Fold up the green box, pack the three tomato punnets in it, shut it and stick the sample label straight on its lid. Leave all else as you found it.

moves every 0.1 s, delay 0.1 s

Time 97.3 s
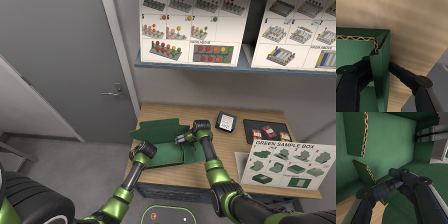C553 R513720353426567497434427485000t500512636i512503645m488501645e552653268 L458730331504598518400505493003t500500643i512479645m488481645e443658244 E505553

Rt500497502i500491496
Rt500494504i500494497m500495498
Ri500493497
Rt500495503m500494497
Rt500494504m500494497
Ri500493497m500495497
Rt500495503i500492496m500494497
hold
Rt500496503m500493497
Rt500497502i500490495m500492496
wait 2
Rt500498502
Rm500492496
hold
Rt500496503i500492496m500493497
Rm500494497
hold
Rt500495503
hold
Rt500496503
Rt500497502i500491495m500492496
Rt500498502
hold
Ri500490496
Rt500497502i500491496
Rt500496503i500492497m500493497
Rt500495504i500493497m500495498
hold
Rt500493505i500495498m500496499
Rt500490505i500496498m500498499
Rt500488507i500498499m500499500 Lt500488494i500516494m500518493
hold
Rt500492505i500494497m500496498
Rt500491505i500496498m500497498
hold
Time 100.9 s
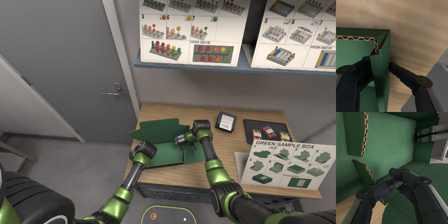C553 R513720353426567497434427485000t500511636i512503646m488501645e552653268 L458730331504598518400505493003t500500643i512479645m488481645e443658244 E505553

Rt500493505i500494498m500496498
Rt500495503i500492496m500494497
Rt500494504i500493497
Rt500492505i500495497m500496498
R499504499t500493504i500494497m500495498
R498495498
R494485497t500495504i500493497m500494498
R473478495500498501500t500498502i500492496m500493497
R448476492501496501500t500497502m500495497
R428482489502495501500t500494504i500496498m500498498
R419489488502494501500t500495504i500495498m500497498
